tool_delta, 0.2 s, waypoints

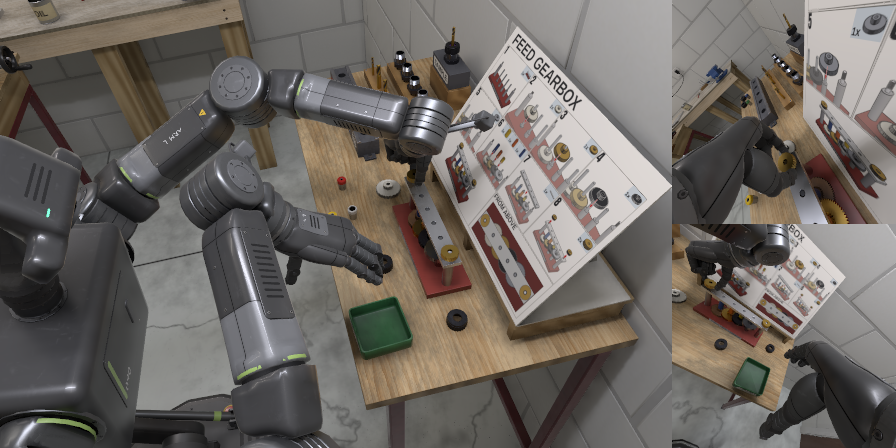R -64 571 423, 0 100 0, 99 0 14, 96, tips 15 -12 123, 21 106 124, 4 106 125, -13 107 122, -28 104 102. L 87 671 718, 0 100 1, 16 1 -99, 13, tips 15 -27 124, 15 -64 125, 7 -45 63, -10 -43 56, -22 -42 51. Base. Camera 782, -8 74 66, 99 10 0

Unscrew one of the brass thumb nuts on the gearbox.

R500500500500500500500 L499501499500500501487t500494499i501507498m500500500r500500500l501501501 B500500500
